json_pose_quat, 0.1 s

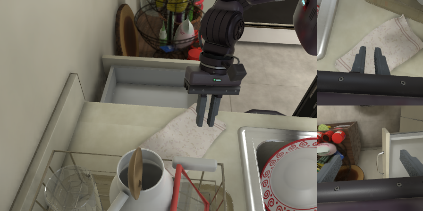R 375 9 1113, 0 0 -100, 0 100 0, 110. L 461 440 997, 4 42 -91, 97 19 13, 15. Camera 536 825 1490, 5 -65 -76, -100 -9 1
{"right": {"position": [0.375, 0.009, 1.113], "rotation": [0.001, 0.000, -1.000, 0.001], "gripper": 0.110}, "left": {"position": [0.461, 0.440, 0.997], "rotation": [0.115, -0.609, -0.764, -0.180], "gripper": 0.015}}

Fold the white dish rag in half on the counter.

{"left": {"position": [0.470, 0.459, 0.993], "rotation": [0.132, -0.663, -0.712, -0.190], "gripper": 0.009}}
